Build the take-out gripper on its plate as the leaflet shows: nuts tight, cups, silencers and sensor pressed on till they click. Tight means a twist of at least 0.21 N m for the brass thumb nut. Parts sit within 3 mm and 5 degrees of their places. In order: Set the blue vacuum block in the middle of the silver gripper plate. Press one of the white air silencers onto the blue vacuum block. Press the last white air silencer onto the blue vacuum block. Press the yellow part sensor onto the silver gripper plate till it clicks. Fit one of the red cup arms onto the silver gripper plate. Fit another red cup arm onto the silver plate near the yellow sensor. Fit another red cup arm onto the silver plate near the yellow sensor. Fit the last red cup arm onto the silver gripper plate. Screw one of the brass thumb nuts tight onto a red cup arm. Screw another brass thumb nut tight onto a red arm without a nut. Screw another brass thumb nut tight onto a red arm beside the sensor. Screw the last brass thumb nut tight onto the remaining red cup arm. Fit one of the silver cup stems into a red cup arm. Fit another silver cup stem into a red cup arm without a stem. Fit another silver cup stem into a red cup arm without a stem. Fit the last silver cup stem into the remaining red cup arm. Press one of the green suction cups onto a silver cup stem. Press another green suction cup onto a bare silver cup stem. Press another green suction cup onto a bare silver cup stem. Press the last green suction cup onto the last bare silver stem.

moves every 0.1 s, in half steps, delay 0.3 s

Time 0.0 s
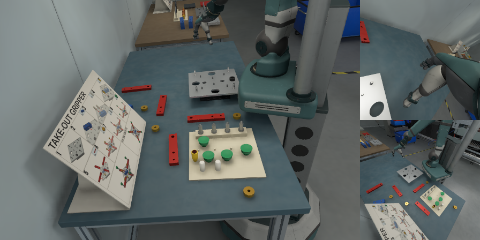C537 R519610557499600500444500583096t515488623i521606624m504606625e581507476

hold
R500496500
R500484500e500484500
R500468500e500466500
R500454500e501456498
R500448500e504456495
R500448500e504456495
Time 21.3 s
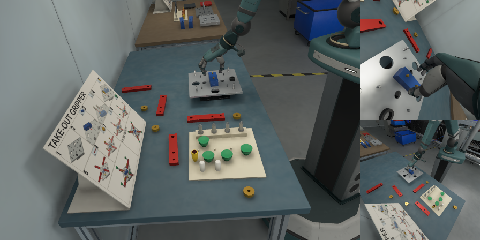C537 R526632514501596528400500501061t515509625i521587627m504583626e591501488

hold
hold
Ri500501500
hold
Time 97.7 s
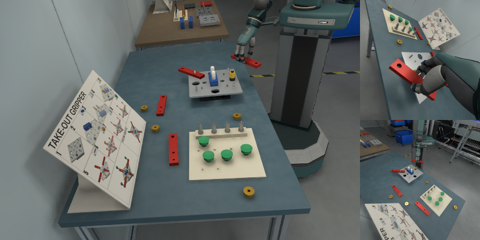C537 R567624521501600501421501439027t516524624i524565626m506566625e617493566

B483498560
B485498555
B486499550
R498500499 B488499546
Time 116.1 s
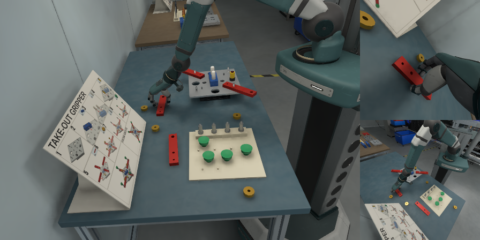C537 R464656495501598520400500506034t515521624i524569626m506571625e533527472

Rt500505499i499496499m500498499
Rt501512497i499492498m500496498
Rt502520495i499489497m500493497
Rt502520495m499492497
R500496500i499489497
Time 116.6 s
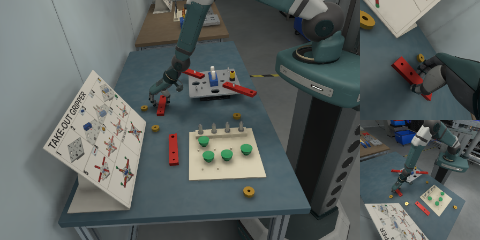C537 R464656495501598520400500506029t515523625i524566626m506567626e533527472

R502470501
R506438502m500492497
R525416500500502500500
R547410499
R563414500500504500500
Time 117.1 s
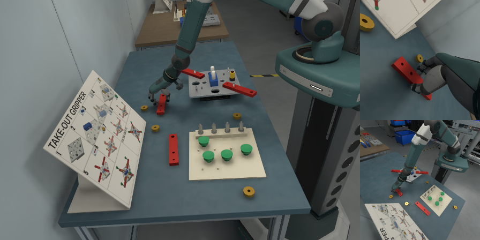C537 R465652495501598520400500506027t515524624i525565625m506566625e534525472

R571418501499506497500
R578426507499508497500
R581432517501510498500
R585446531500514500500
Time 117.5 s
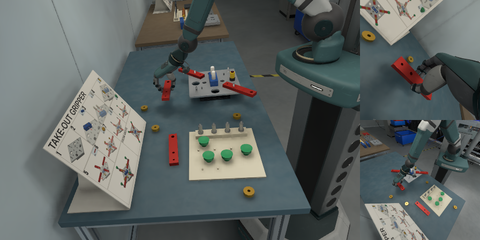C537 R475635495501598520400499509027t515524624i525565625m507566625e545510470

R586458546500518500500
R582474562499522497500
R579488573499524497500
R579496578501526498500
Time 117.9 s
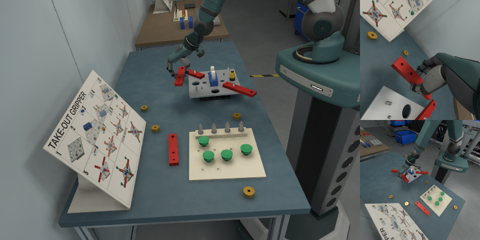C537 R492622499503598520401499517027t515524624i525565625m507566625e561497467

R584498577500526500500
R587498572500526500500
R593498568500528500500
R594500564501528498500
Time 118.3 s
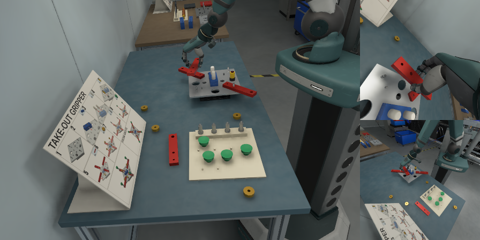C537 R508620512507598518406500533027t515524624i525565625m507566625e570493470

R598500561501528498500
R600504555501528498500
R600510553501528498500
R593526557501528498500
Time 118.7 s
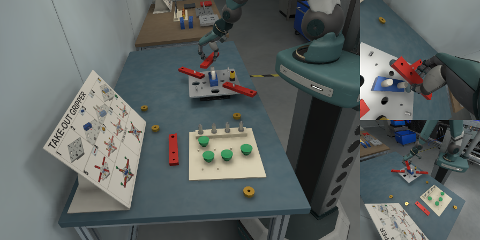C537 R526620525510598516414500551027t515524624i525565625m507566625e577491474

R582542557501526498500
R559558545501518498500
R535560527503510499500
R517540512
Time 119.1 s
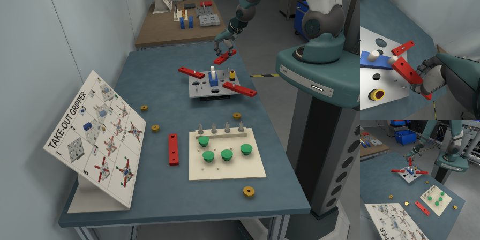C537 R544623535513598514425501567027t515524624i525565625m507566625e583491479

R509514505
R506500502500502500500
hold
hold
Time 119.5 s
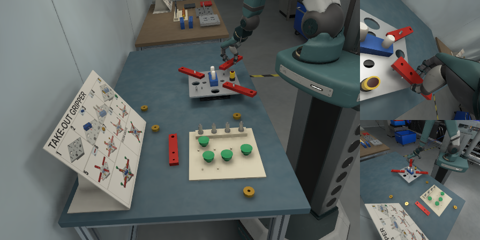C537 R550633540514598513430500571027t515524624i525565625m507566625e580497490

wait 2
R500502500500502500500
R501504503499504502500
hold
R500500500
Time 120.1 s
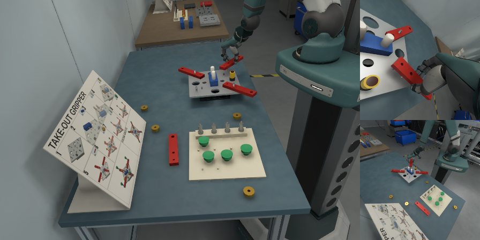C537 R551633540514598513430500572027t515524624i525565625m507566625e580497490

hold
hold
hold
hold
hold
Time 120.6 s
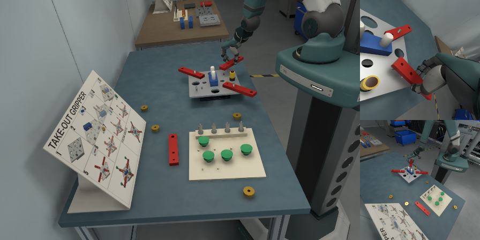C537 R551634540513598512432500573027t515524624i525565625m507566625e580498491

R500502500
R500506500
R500508500
R500508500
R501510498t503520495
R501510498
R500510500
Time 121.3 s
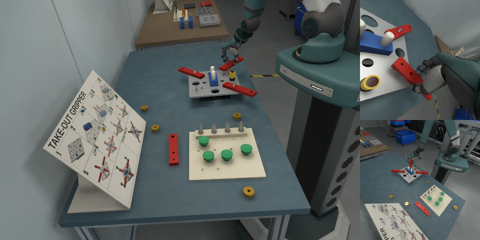C537 R551635540513598512432500573027t515524624i525565625m507566625e580499492

R500508500
R500508500
R500510500
R498510499
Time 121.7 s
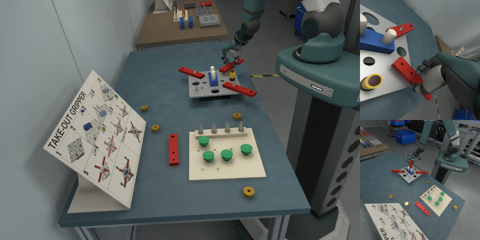C537 R551637540513598512432500573027t516524624i525565625m507566625e579500494

R498510499
R500508500
R500510500
R500508500
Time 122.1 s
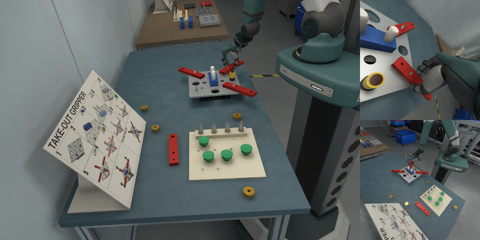C537 R551639540513598512432500573027t516524624i525565625m507566625e577502496

R500510500
hold
R500498500
hold
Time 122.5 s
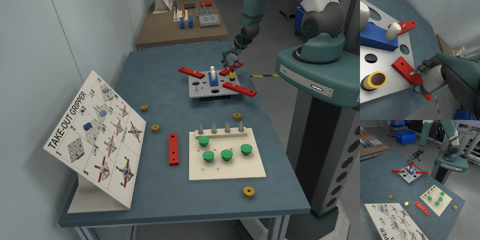C537 R551642540513598512432500573027t516524624i525565625m507566625e577503497

R500500500500500500500
hold
hold
hold
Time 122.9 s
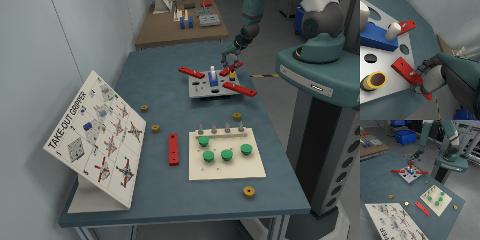C537 R551642540513598513432500573027t515524624i525565625m507566625e576504497

Rt502515496i498492498m500494498
R501498498t501505499i499497499m500498499
Rt500499500i500501500m500501500
Rt500497500i501503500m500503500
Rt500495500i501505500m500505500
Rt500492500i500511500m500509500
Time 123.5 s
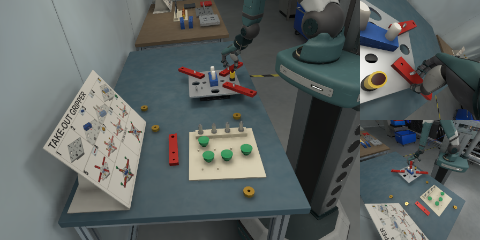C537 R551642540513598513432500573028t516523624i524566625m507566625e576504497

Rt500495500i499508500
Rt500499500
R500494500t500498500i499504500m500505500
R493466496499494497500t500494500i500507500m500507500
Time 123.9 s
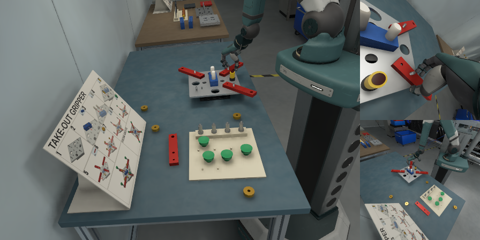C537 R551641540513598513432500573042t515517625i525574626m507574625e577503497

R484438490498488493500i500506500
R474440483498478489500
R465458480497472484500
R459472478498468482500
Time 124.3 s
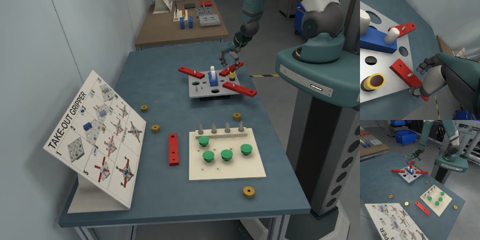C537 R550637540514598513430501571053t515513625i524581626m507581625e578501495

R458474475498466482500
R462472470498466482500
R460472469497468484500
R460474469497468484500
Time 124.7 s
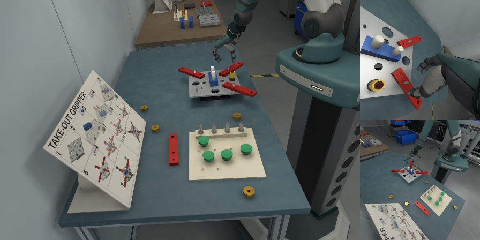C537 R543628536522596515417511555058t515510625i524583626m507583625e579494485

R460474469497466484500
R462472468497466484500
R463472466499466485500
R465474465499466485500
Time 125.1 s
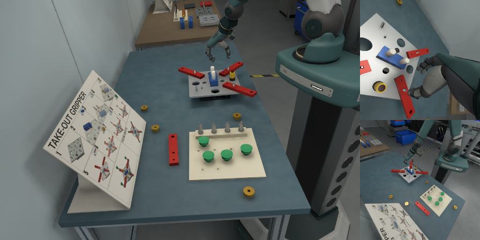C537 R536622530530593520408522534058t515510625i524583626m507583625e579492478

R465474465499466485500
R465474465498466487500
R466474463498466487500
R469476462497466484500
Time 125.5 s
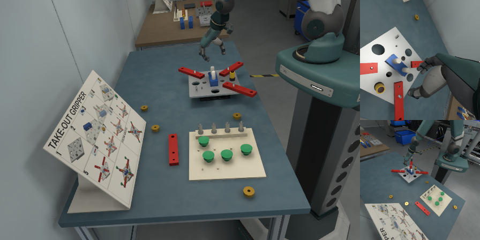C537 R529617523534590527406533510058t515510625i524583626m507583625e579490473

R471478462496466486500
R471480462498466487500
R471482462498466487500
R473488461498466487500
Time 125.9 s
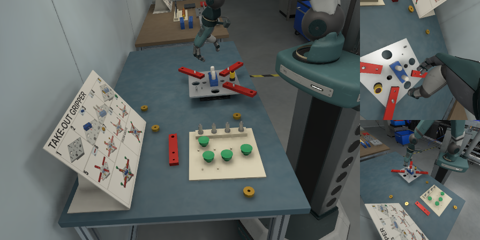C537 R523611516536587535411542486058t515510625i524583626m507583625e578489469

R473492461498466487500
R475494462498464487500
R474496459498464489500
R476500458498466489500
